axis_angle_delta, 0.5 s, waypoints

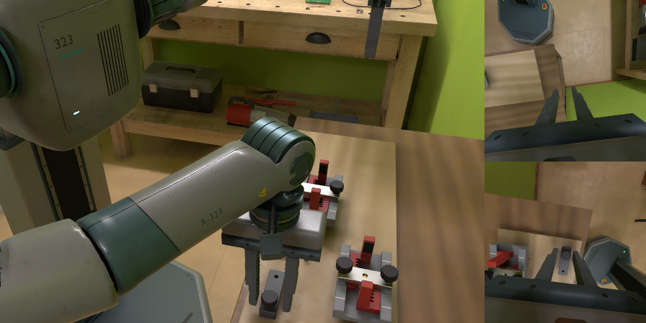R 577 -139 46, 0 0 -100, -96 -29 -1, 38. L 491 501 186, 0 0 -100, -29 96 0, 33. Base. Camera 767 -527 608, -42 69 -59, 85 52 -1

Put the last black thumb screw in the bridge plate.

right position: -0.1 0.0 0.2; rotation: -0.55 0.84 0.00 0.6
left position: 0.0 0.0 0.0
base: 0.0 0.0 0.0
